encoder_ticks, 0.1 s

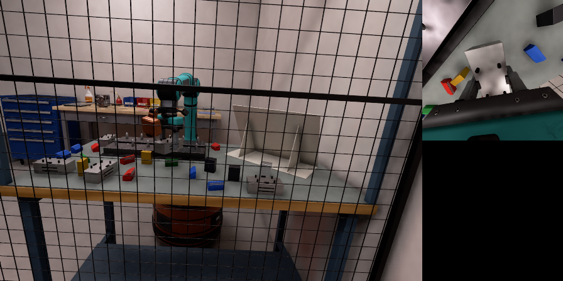R joints 14 9 87 0 84 26, 728 -169 103, 1 0 -100, 65 76 1, 56. Base. Camera 1563 -170 346, -95 20 -25, 19 98 6
2211,2145,3041,2051,3000,2349,56,0,0,2048

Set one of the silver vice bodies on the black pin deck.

2192,2089,3091,2045,3010,2587,46,0,0,2048
